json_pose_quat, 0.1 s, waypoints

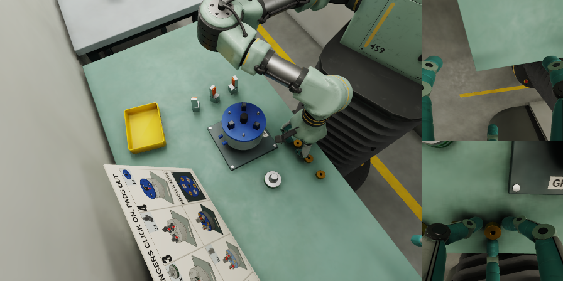R 359 -51 16, 0 0 -100, -76 -65 0, 32, tips 0 -24 146, 20 12 146, -21 12 147. L 487 305 217, 0 0 -100, 0 -100 0, 142, tips 0 82 147, 71 -41 147, -71 -41 147. Base. Camera 731 3 689, -28 -34 -90, -68 73 -6
{"right": {"position": [0.359, -0.051, 0.016], "rotation": [0.000, 0.910, -0.415, 0.000], "gripper": 0.032, "thumb": [0.000, -0.024, 0.146], "index": [0.020, 0.012, 0.146], "middle": [-0.021, 0.012, 0.147]}, "left": {"position": [0.487, 0.305, 0.217], "rotation": [0.000, -1.000, 0.000, 0.001], "gripper": 0.142, "thumb": [0.000, 0.082, 0.147], "index": [0.071, -0.041, 0.147], "middle": [-0.071, -0.041, 0.147]}, "base": [0.000, 0.000, 0.000]}

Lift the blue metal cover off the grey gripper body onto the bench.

{"right": {"position": [0.359, -0.052, 0.032], "rotation": [-0.002, 0.910, -0.415, 0.001], "thumb": [0.000, -0.025, 0.147], "index": [0.021, 0.012, 0.146], "middle": [-0.020, 0.011, 0.146]}, "left": {"position": [0.486, 0.304, 0.217], "rotation": [0.001, -1.000, -0.001, 0.000]}, "base": [0.000, 0.000, 0.001]}
